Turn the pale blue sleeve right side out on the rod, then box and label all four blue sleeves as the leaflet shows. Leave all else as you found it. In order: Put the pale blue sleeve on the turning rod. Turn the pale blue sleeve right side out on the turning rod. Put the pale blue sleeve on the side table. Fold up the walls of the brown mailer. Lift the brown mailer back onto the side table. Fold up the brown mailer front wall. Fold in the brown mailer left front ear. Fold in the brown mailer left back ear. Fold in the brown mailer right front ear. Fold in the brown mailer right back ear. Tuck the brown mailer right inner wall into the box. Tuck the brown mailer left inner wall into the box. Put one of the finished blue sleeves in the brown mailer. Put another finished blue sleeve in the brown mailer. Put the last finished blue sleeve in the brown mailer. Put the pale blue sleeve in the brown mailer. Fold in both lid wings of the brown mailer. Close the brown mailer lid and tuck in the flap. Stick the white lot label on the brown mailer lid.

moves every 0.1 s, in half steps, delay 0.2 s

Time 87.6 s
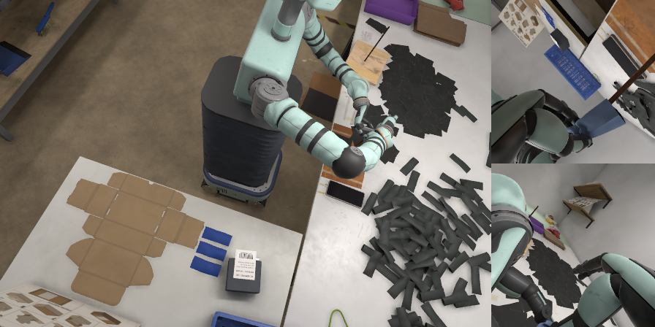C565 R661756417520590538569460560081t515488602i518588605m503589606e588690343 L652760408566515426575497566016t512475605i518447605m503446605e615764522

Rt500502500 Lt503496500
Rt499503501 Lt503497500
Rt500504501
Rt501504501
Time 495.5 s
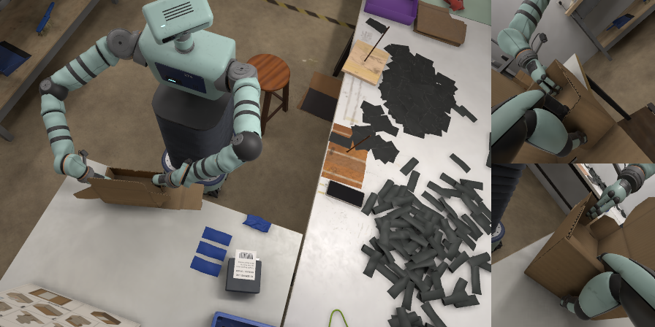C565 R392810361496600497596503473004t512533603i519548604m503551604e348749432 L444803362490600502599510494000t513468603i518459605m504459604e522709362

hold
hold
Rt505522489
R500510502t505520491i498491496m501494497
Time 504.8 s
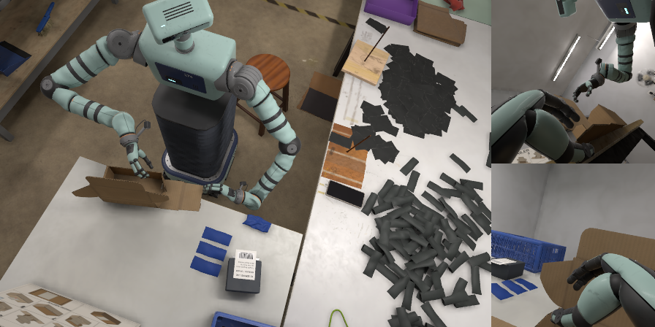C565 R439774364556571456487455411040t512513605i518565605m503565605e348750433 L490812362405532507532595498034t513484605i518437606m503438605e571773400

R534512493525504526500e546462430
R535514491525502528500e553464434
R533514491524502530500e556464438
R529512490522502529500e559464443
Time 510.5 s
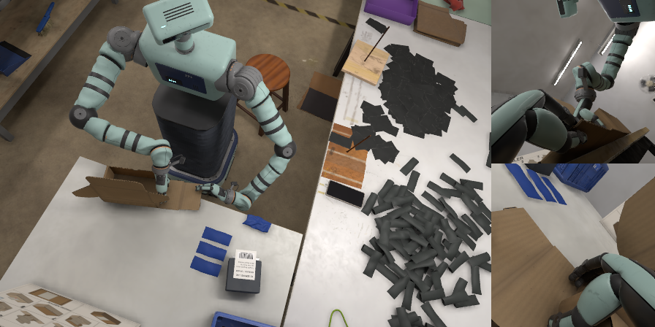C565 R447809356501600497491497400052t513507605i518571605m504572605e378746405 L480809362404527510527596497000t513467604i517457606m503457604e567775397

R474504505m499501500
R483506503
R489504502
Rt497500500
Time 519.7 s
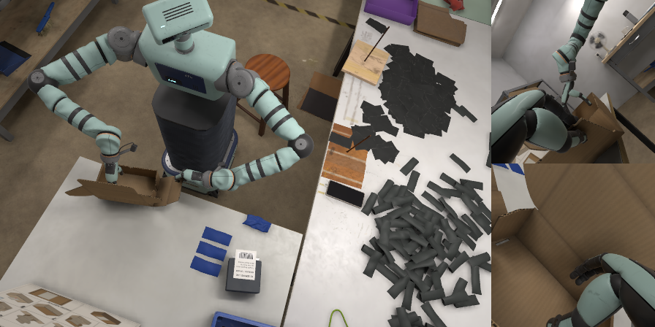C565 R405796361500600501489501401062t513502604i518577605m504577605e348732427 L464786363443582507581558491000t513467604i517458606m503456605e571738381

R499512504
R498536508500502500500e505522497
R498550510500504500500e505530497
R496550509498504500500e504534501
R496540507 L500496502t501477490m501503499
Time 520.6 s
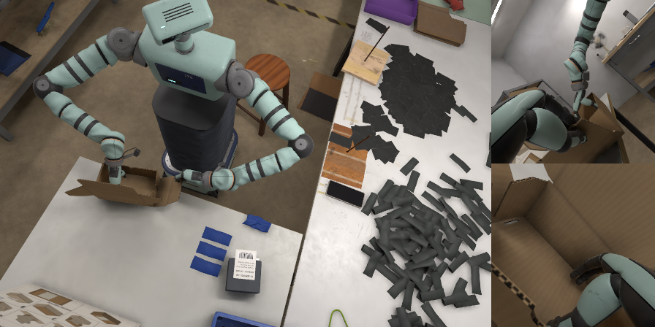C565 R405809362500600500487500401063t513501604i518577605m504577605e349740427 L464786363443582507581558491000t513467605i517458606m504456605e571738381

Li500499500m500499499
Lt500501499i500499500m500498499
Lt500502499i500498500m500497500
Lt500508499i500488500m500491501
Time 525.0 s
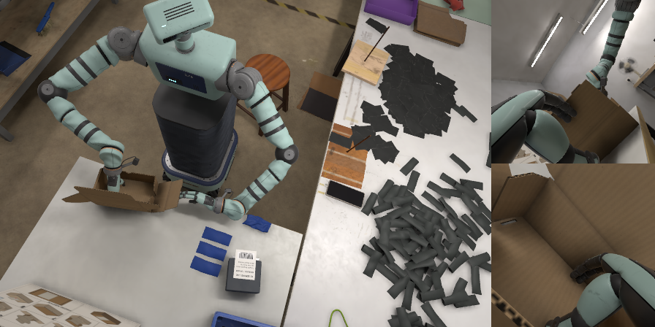C565 R404810354500600499486499401065t513501604i518577605m504580605e352742424 L467796347416553512552585494057t513496604i517426605m504426605e563763384

Rm500495501 L451476508498500498500t500504500i500496500m500495500
L451484510t500501500i500499500m500498500
Rm500494501 L451490510500500498500t500503500i500497500m500495500
Rt498503500m500496501 L451492508t500501500i500499500m500499500
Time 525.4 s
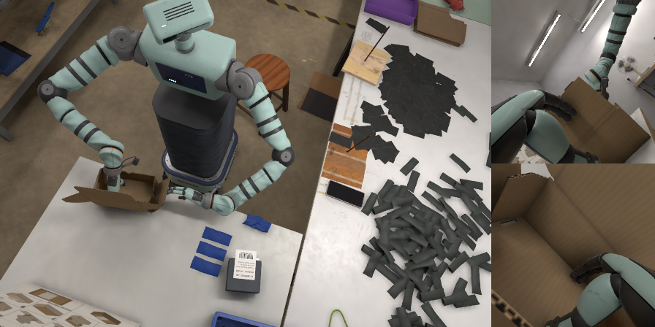C565 R404810354500600499486499401065t513501605i518577605m503579605e352741424 L457791349417554511554584493063t513498604i518423605m504423605e559763381

Rt499505500i500497500m500497500 L451492508500500498500t500503500i500496500m500498500
Rt500508500i500494500 L452492506499500496500t500501500i500497500m500501500
Rt500511500i500493500m500495500 L456494507t500501500i500497500m500499500
Rt500509500i500497500 L460498506499498496500m500501500
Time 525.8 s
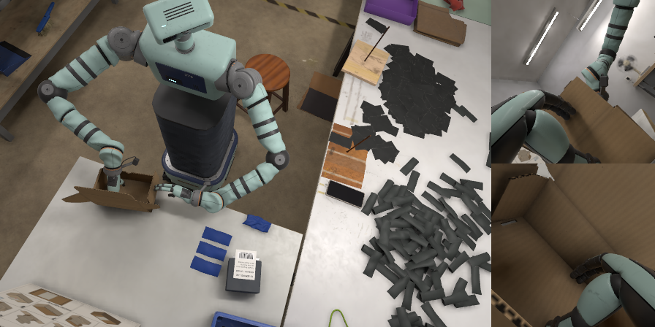C565 R404810354500600499487499401064t513501604i518576605m503580605e352741424 L446790351417555512555583493067t513500604i518421606m504420605e553764378

Rt500506501i500500501 L462502504i500500499
Rt500505501i500501501m500496501 L465506503499500496500t500499500i500499499m500501500
Rt500503500i500502500 L469508504500500492500i500501500
L475508503499500485500t500498500i500503500
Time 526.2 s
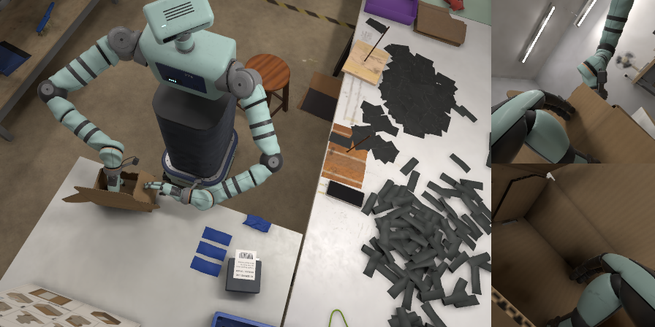C565 R404810354500600499487499401061t513502604i518573606m503578605e352741424 L438790352419557511557582493067t513501604i518420605m504423605e547765376

Rt500502500i500503500m500499500 L481508502498500481500
Rt500502500 L488508499497500477500t500498500i500502500m500501500
Rt500501500 L490508500495500474500i500502500
L489508502498500473500t500498500i500503500
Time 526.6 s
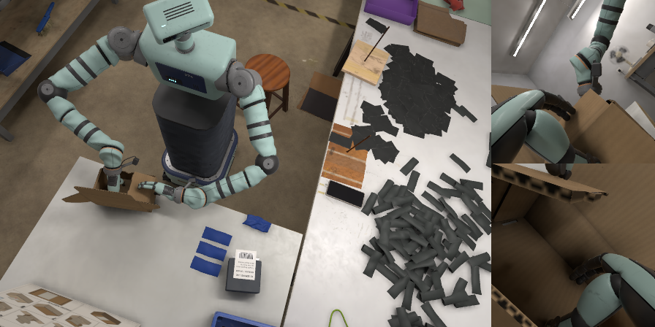C565 R404810354500600499487499401061t513501604i518573606m503578605e352741424 L434792353424564511564577492064t513499604i518422605m504422605e545762373

L491508502498500473500t500497501
L494510501498500473500t500492501i500505501m500503501
L496512501498500473500
L496510501495500474500t500493500i500505500
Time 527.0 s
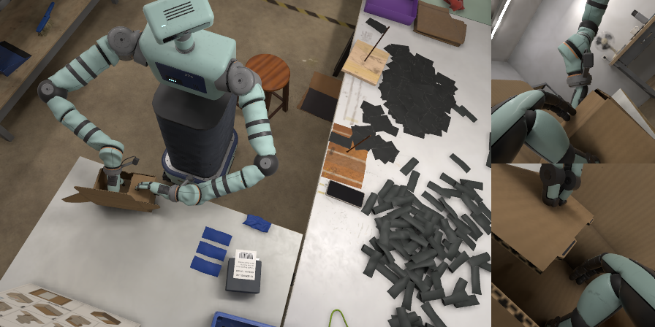C565 R404810354500600499487499401061t513502604i518573606m503578605e352742424 L433795353440579508579561490061t513497605i518424605m504423605e541748366

L496508499497500483500i500504500m500502500
L496504499500500492500i500505500m500503500
Lt500496499i500505500m500504499
Lt500495500i500505500
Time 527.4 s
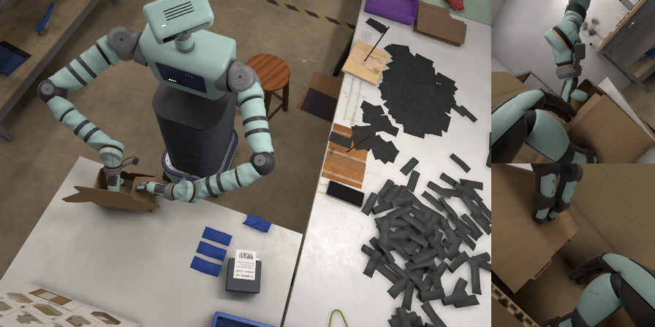C565 R404810354501600499487499401061t513502604i518574606m503578605e352742424 L433797353452587507587549489053t513492605i518427605m504426605e537739363

Lt500494500i500505500
Li500505500m500502500
hold
L496504501500502492500t500498500i500502500m500501500
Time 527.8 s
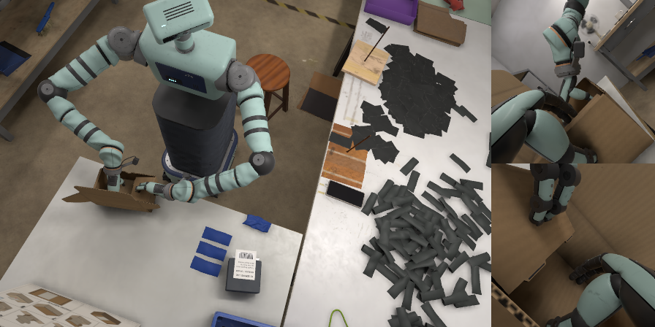C565 R404810354501600499487499401061t513502604i518573606m503578605e352742424 L433797353453588507587548489051t513491605i518429605m504428605e537739363

L492508500497502483500t500500499i500501500
L490512500496502479500t500496500i500503500m500501500
L489512502497502477500t500493500i500504500m500502501
L492512500497502475500
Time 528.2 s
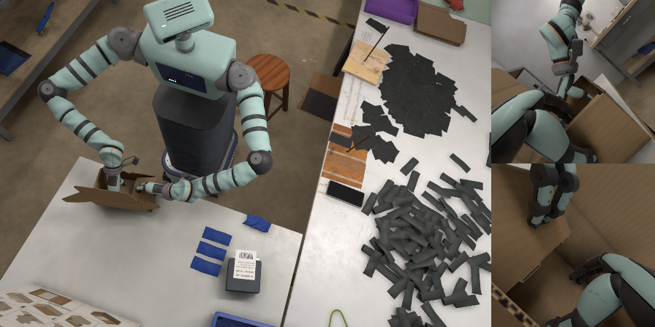C565 R404810354500600499487499401061t513502604i518573606m503578605e352742424 L432799353460591506591540488050t513492604i518429605m504429605e531732361

L492516500497502475500t500492500i500503500m500502500
L492518500497500475500
L496518499497500475500i500503500
L498516500497500475500t500490499i500505500m500503500
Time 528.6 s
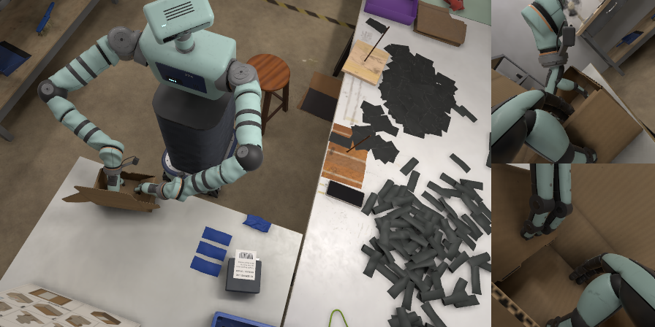C565 R404810354500600499487499401061t513502604i517574606m503578605e352742424 L432802352477597504596523486046t513490605i518432605m504431605e520721361

L498514502497500475500t500490499i500506500m500504500
L500510502497502477500t500489498i499507499m500504499
L500508502497502477500t500488498i499507499m500505499
R500514502 L500504502497500483500t501487498i500507499m500505500
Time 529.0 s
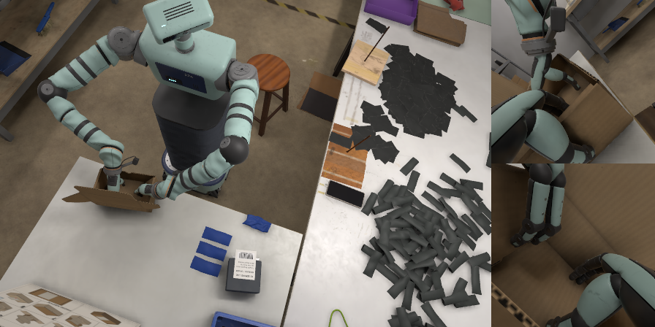C565 R404810354501600499487499401061t513502604i518574606m503578605e352742424 L433805352495600502599505487037t513485604i518436605m504434605e508712363

Lt501488498i500506499m500504500
Lt501487498i500507499m500504500
Lt501485496i500508498m500504499
Lt501484496i500508498m500504499
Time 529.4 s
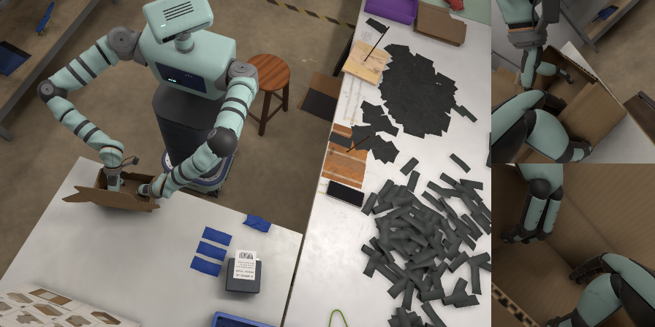C565 R404810354501600499487499401061t513502604i517573606m503578605e352742424 L434806352505600500599496487027t513480604i518441605m504440604e502709364

Lt501482495i500507498m500504499
Lt501482495i500506499m500504500
Lt501483495i500505499m500502500
L493502505500500498500t500492498i500502500m499500500
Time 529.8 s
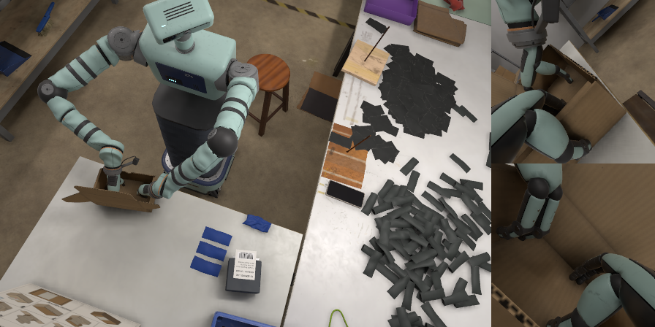C565 R404810354500600499487499401061t513502604i517573606m503578605e352742424 L434806352505600500599495487020t513478604i518446604m504445603e502709364

L493504505501500496500t500501500i500500499m500499500
L495508503501500494500t500499500
L497510503500500492500t500499500i500499500m500499500
L499506504499500494500t500494499i500498501m500499501
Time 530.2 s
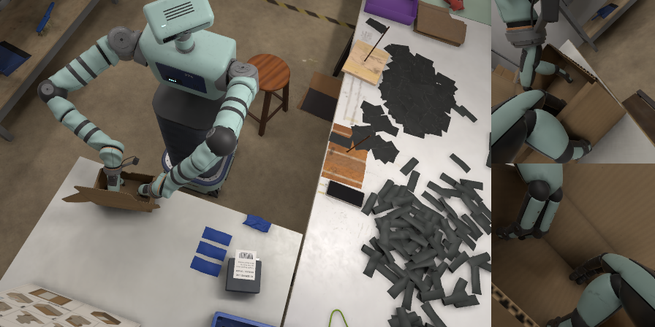C565 R404810354501600499487499401061t513502604i517573606m503578605e352742424 L434806352507600500599493487022t513480604i518446603m503445604e500708365

L502504502t502481495i499506499m500504500
L503502503t503470489i499516495m500508498
L505502503t504467486i499520493m500511496
L503502503t504468486i499519493m500511496
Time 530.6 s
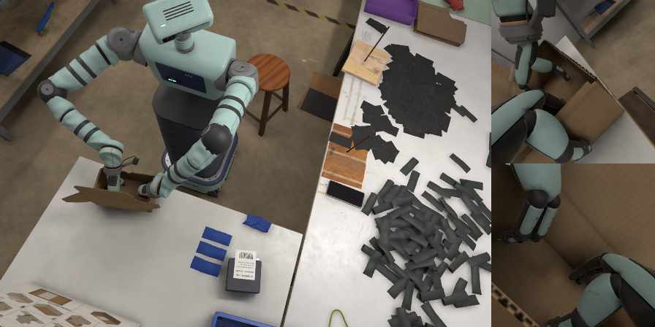C565 R404810354501600499487499401061t513502604i517573606m503578605e352742424 L434807352510599499599490488020t513477604i518445604m504445604e499707366

L502500502t504471486i499516493
L500498502t504473487i500514494m500505499
Li501515493m501506498
Lt504472486i499517492m501508497
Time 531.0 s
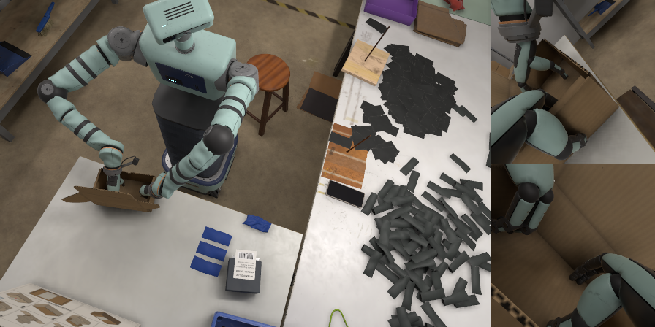C565 R404810354500600499487499401061t512502604i517573606m503578605e352742424 L436807352510599499599490488004t513469602i516453602m503452602e500707365

hold
hold
hold
hold
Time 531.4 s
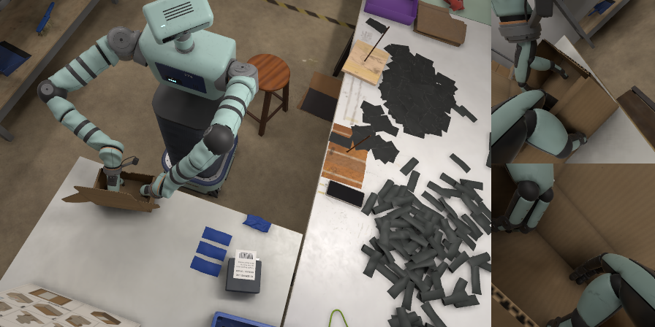C565 R404810354501600499487499401061t512502604i517574606m503578605e352742424 L436807352510599499599490487004t513469603i516453603m504453603e500707365

hold
L499504504498500502500t504475488i500515493
L499510506489500504500t503477489i500513494m500506497
L501512506483502505500t503479491i499512495m500506498
L500514508482502506500t502480491i498511496m500505498
L501516506482500506500t503481492i500511496
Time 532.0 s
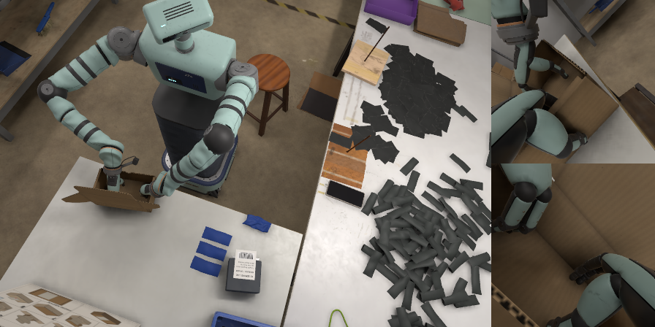C565 R404810354500600499487499401061t512502604i517574606m503578605e352742424 L436807352508599492599491488004t512469603i517454603m504453603e500706366

R500516502 L501516506482500506500t503480492i500509497m500504499
L501516506482500506500m500503499
L501516504483500505500i500508497
L501516504487502503500
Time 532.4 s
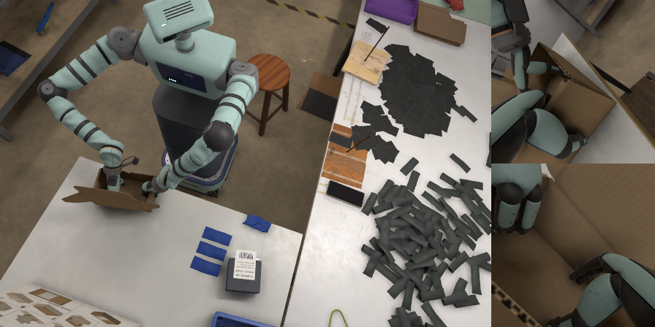C565 R404810354500600499487499401061t512502604i517574606m503578605e352742424 L436807352503598479599495489004t512470603i517454603m504453603e500704366

hold
L500516502
L500516502500500500500
hold
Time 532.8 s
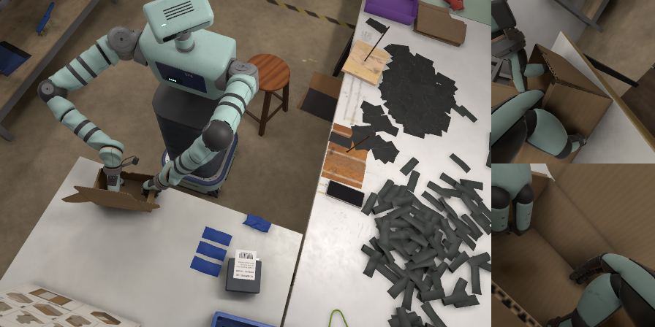C565 R404810354500600499487499401061t512502604i517574606m503578605e352742424 L436808352500596471599496489004t511470603i518453604m503453603e499704366

hold
L498514500
Lt504481493
R500514500
hold
L500514502
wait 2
R500512502 L500508502
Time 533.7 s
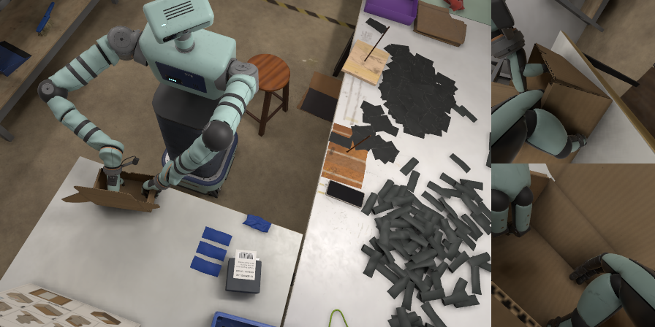C565 R404810354500600499487499401061t512502604i517574606m503578605e352742424 L436808352500596471599497490004t511470603i518454603m503453603e499704366

R502508502 L502504502
R510508500502504500500 L509504498502504498500
R519508496502506500500 L518504492500506500500
R533510491502506500500 L532504482500508500500
R541510488502508500500 L542506476502510500500
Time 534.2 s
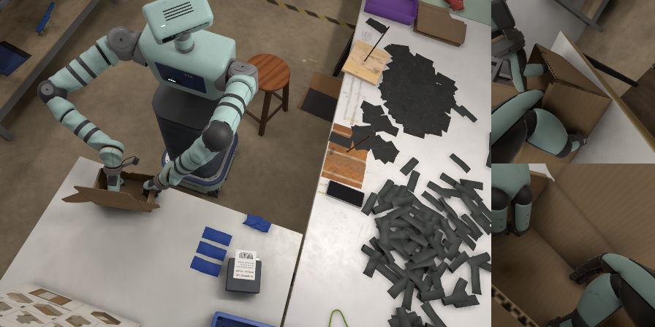C565 R404810354500600499485499401061t511502604i517574606m503578605e352742423 L436808352501596471599496488004t511469603i518452604m503452604e499704366

R546510487502510500500 L547506473502510500500t503484493i498511495m500506497
R548510488502512500500 L547506471500510500500
R548508488502512500500 L545506473500512500500
R548508488502510500500e545510469 L542506474500512500500
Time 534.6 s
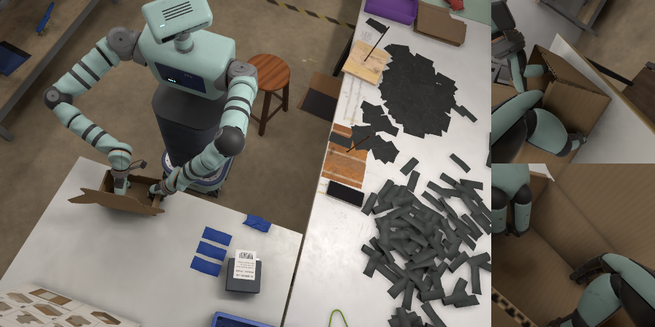C565 R413810351500600499478499402061t511502604i517574606m503578605e360745417 L445808347498596471598496481004t512468603i517452604m503451604e513707363

R543508489502508500500e543508472 L540506476500510500500
R539508490502508498500e538510477 L535506479502508500500
R528508494502506498500 L526506483500506500500
R517508495i501501500 L517506489500504500500t502484493
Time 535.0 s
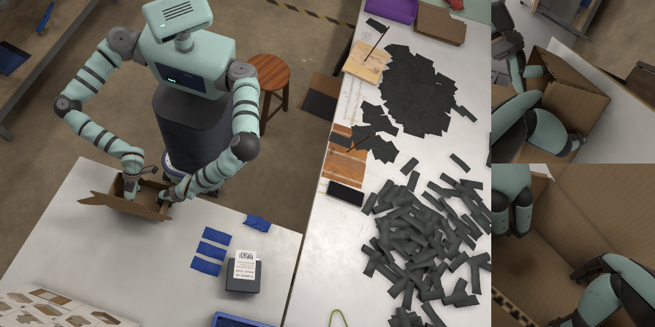C565 R422810348500600499471499404062t511502604i517575606m503578605e368746411 L453808342496596472596496473004t511468603i516452604m503452604e524711362

R511508498 L509506494
hold
hold
hold
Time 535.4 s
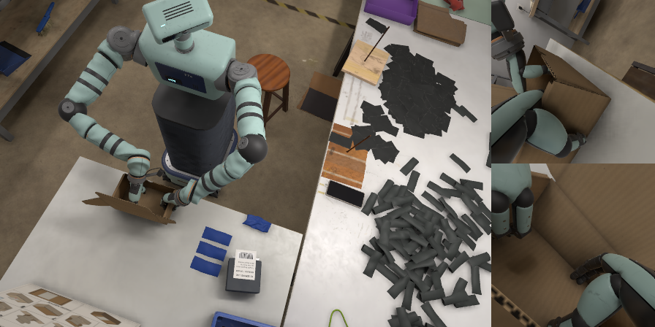C565 R425810347500600499469499405062t512502604i517576606m503578605e370746410 L455808340495596472596496471004t511468603i516452604m503452604e526712362

L502504500t501492497i501506498m500503499
L502500500t500500501i500501500m500501500
Lt500501500i500499500m500499500
R502502502t501504501i501495500m501498501 L500494498502500500500t500499500i499500500
R499474504t501514500i501489499m501495500 L499472496516500501500t500500499i500499499
R497442503t502526498i500482499m501490500 L498448491528502502500i500501500
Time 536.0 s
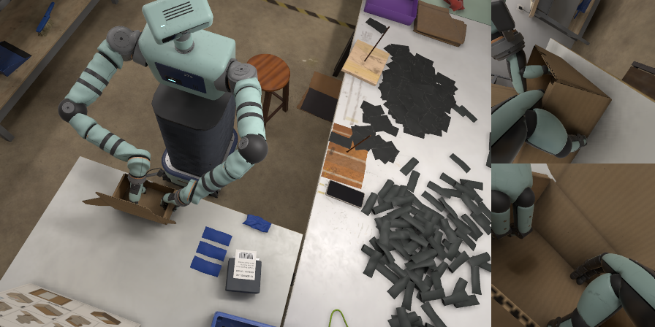C565 R425810347500600499469499405062t512502604i517576606m503578605e370746410 L455808340495596472596496471007t511470604i516450604m503450604e526712362

R497422503500502500500t503536491i499476496m500485498 L501436496532506505500t500506499i500494500m500494500
R499422506t503530491i499479495m500485498 L506436499530508511500t501511500i500490501m500490501
R497424505500500498500t499488502i501506501m500499501 L514440501527508516500t502510501i501491501
R491428504499498494500t498478506i501513503m500501502 L521446498524506521500t501505501i501496501m501496501
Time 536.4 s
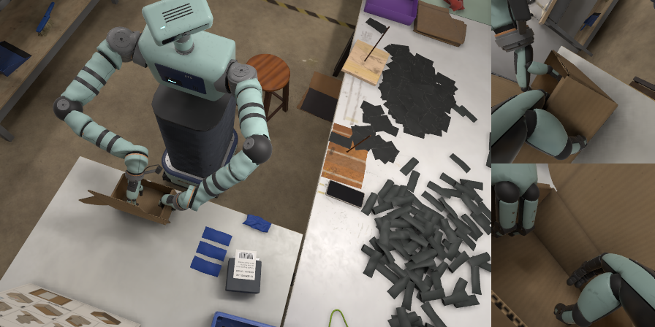C565 R424798347500600500468500405014t514533600i517553603m504565604e368738409 L455798338492599492595505469014t511473603i516447604m503447604e532711363

R467432511495498483500 L530460492517496524500t501503501i501497501m501497501
R442440522492500470500e421478565 L542474486512482523500t500503500i501497500m500497500
R426444529488498459500e407488593 L552488485506468520500t500503500i500497500m500496500
R418448532488498452500e407496611 L561498484503458517500i500498500m500498500
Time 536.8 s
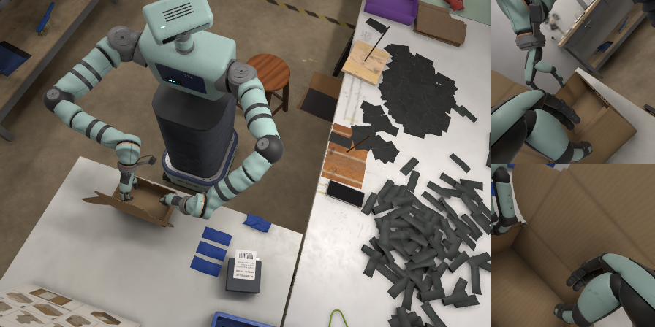C565 R420783348510600497469500405033t513517604i518562605m504563606e357731417 L461787337477597506593524471029t512482604i517440605m504440605e544715365

R416454531486498450500 L565504483501452515500t500504500i500496500m500497500
R417458525486498450500 L567506482501452513500i500497500
R426458513486498450500 L561508480502452509500t501505501i500496500m500496500
R439458499486498450500t500501500m500499500 L553510481505452505500t501502501i500498500
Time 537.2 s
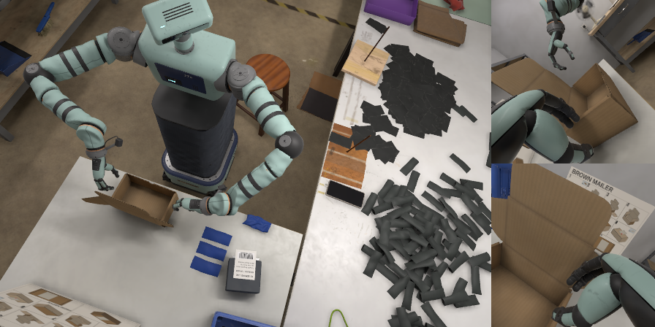C565 R404771354543589488471501404035t513515605i518563605m504563606e339730442 L474787333464593498593536502037t512485604i518436605m503436605e562718374

R448460485486500450500 L545514479506450499500t500503500i500497500m500497500
R454462476486500450500t500502500 L540516476510450492500m500498500
R458462469484502450500t500501500i500499500m500499500 L536518475513450488500t500502500i500498500m500498500
R461464461484502450500t500501500i500498500m500499500 L532520474513452486500t500502500i500498500m500498500
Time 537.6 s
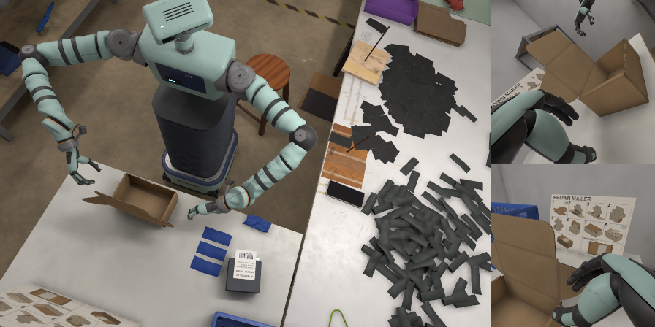C565 R393762354569570481472502404034t513516605i518563605m504563606e336729452 L484789328464593489586538533043t513489605i518433605m503433605e569720379

R466466458486502450500t500504499m500498499 L532520476516452483500i500498500m500498500
R469468463485502454500t500501500m500499500 L532520474516450481500t500502500i500498500m500498500
R480480477490502471500 L532522472516448481500
L532524472516450481500t500502500i500498500m500498500
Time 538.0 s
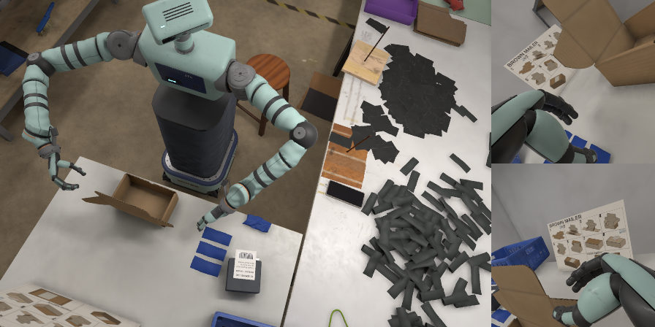C565 R385752344591534475473502404030t513519604i518561605m504561605e338745451 L493795322479597490568522570048t513491604i518430605m503430605e564712376

R500498502499500496500t500499500 L531524472516450481500
L528524473516454481500e449494473
L515514485509472488500e471504484
R502498500 L505502497503490495500e484504490
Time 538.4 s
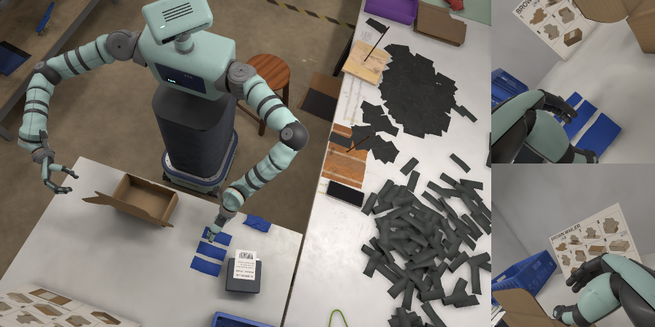C565 R383750342593525474473501404030t513518604i518561605m504561605e339748450 L501801315495600498538504592052t512493604i518428605m503428605e554708371

L500496502
hold
hold
hold
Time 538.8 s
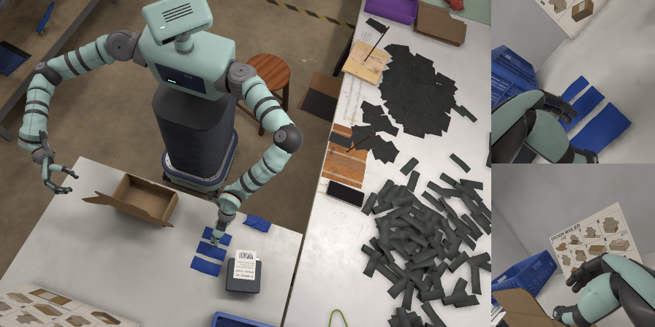C565 R383750342593524474473501404031t513517604i518561605m504561605e339749450 L503803314499600501530500595052t512493604i518428605m503428605e553708370

hold
R502498502
hold
R502498502
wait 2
L500512502e503522497
L499526504e505534495
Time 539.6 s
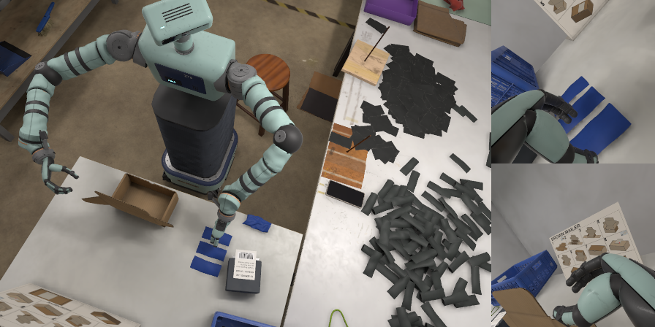C565 R383750342593524474473501404031t513517604i518561605m504561605e339749450 L502803314499600501530500595052t512493604i518428605m503428605e553708370

L501532506
L501530506
L499514504
hold
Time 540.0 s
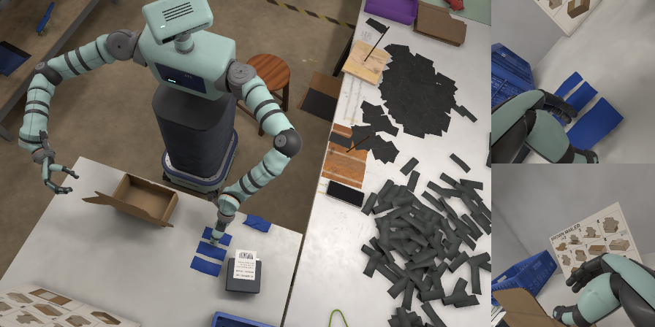C565 R383750342593524474473501404031t513517604i518561605m504561605e339749450 L502809315499600501530500595052t512493604i518428605m503428605e554715369

hold
hold
Lt500497500i500503500m500503500
Lt500495500i500505500m500505500
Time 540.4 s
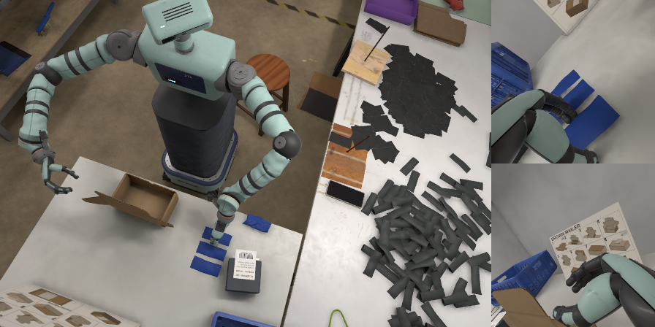C565 R383750342593524474473501404031t513517604i518561605m504561605e339749450 L502810315499600501530500595052t512493604i518428605m503428605e554715369

Lt500495500i500505500m500505500
Lt500495500i500505500m500505500
Lt500496500i500505500m500505500
Lt500496500i500505500m500505500
Lt500496500i500505500m500505500
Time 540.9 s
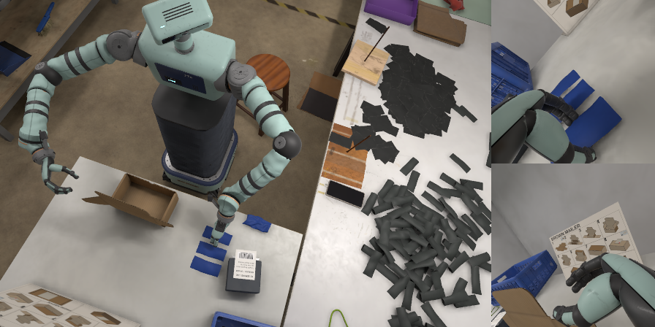C565 R383750342593524474473501404031t513517604i518561605m504561605e339749450 L502810315499600501530500595040t513487604i518435605m503434605e554715369

Lt500496500i500505500m500505500
L502498502t500496500i500505500m500505500
Lt500496500i500505500m500505500
Lt500495500i500505500m500505500
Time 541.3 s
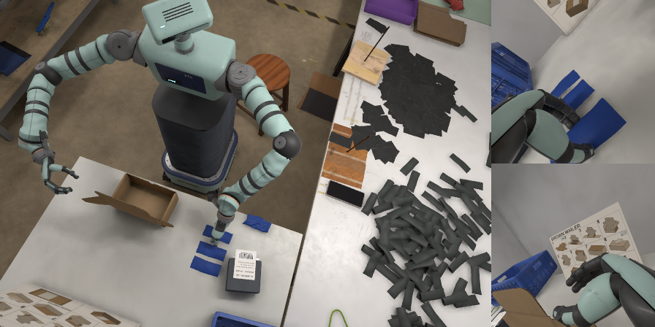C565 R383750342593524474473501404031t513517604i518561605m504561605e339749450 L502810315499600501530500595030t513483605i518441605m504441605e554715369

L500500502t500495500i500505500m500505500
Lt500495500i500506500m500505500
L502500502t500494500i500506500m500505500
L502500500t500494500i500506500m500505500
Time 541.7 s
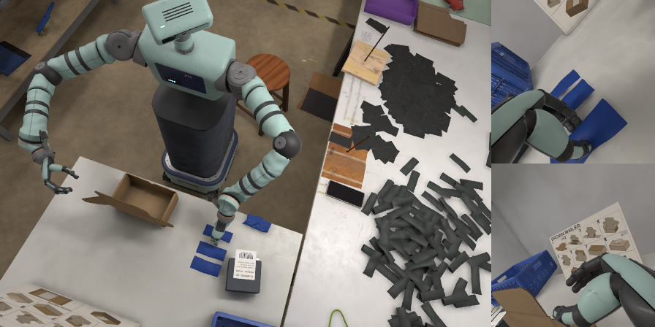C565 R383750342593524474473501404031t513517604i518561605m504561605e339749450 L502810315499600501530500595020t512479605i518446606m504447605e554715369

Lt500494500i500506500m500505500
Lt500494500i500507500m500506500
L502498502t500493500i500507499m500506500
Lt500492499i500508498m500506499
